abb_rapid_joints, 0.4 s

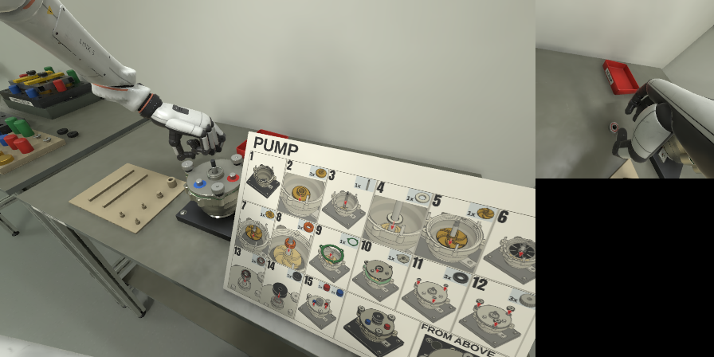R joints -23 46 84 -67 72 98, 707 111 907, 1 -6 -100, 38 -92 6, 22, tips 24 36 154, 24 97 157, 8 62 106, -14 57 94, -30 56 84. Torso joints 586. Camera 136 -216 1321, 76 17 -63, 18 -98 -5
MoveAbsJ [-22.7,45.6,84.5,-67.5,71.6,98.3], vmax, fine, tool0;
g_MoveTo 21.6;
Set_thumb [24.0,36.4,154.4];
Set_index [24.2,97.1,156.6];
Set_middle [8.4,61.7,105.7];
Set_ring [-14.0,57.2,93.9];
Set_little [-30.0,55.8,84.3];
Set_torso [585.7];

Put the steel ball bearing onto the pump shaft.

MoveAbsJ [-22.6,47.0,86.0,-68.1,66.9,101.0], vmax, fine, tool0;
g_MoveTo 21.9;
Set_thumb [24.1,36.2,154.4];
Set_index [24.2,97.1,156.5];
Set_middle [8.4,61.7,105.8];
Set_ring [-14.0,57.2,93.4];
Set_little [-30.5,55.8,83.8];
